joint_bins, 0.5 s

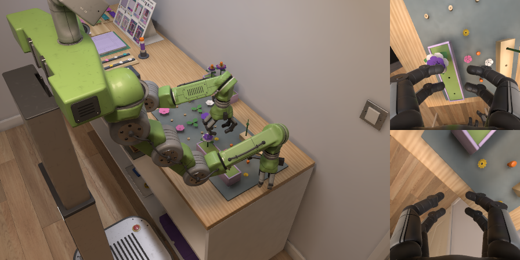R joints 19 36 -14 91 119 149 56, 547 -358 85, 0 0 -100, 72 69 0, 40, tips 18 -28 147, 18 28 146, -18 28 147, -18 -28 146. L joints -32 21 48 37 127 140 -39, 523 -82 146, -6 0 -100, 95 -29 -5, 38, tips 18 27 130, 18 -26 130, -18 -27 130, -18 26 130. Torso joints 764. Base. Camera -178 -898 1180, 42 59 -69, 82 -57 0

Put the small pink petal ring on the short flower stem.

128 128 128 128 128 128 128 81 128 128 128 128 128 128 128 128 128 128 128 128 129 159 109 101 145 107 66 75 128 127 128 128 128 128 128 128 128 128 128 128 128 128 128 128
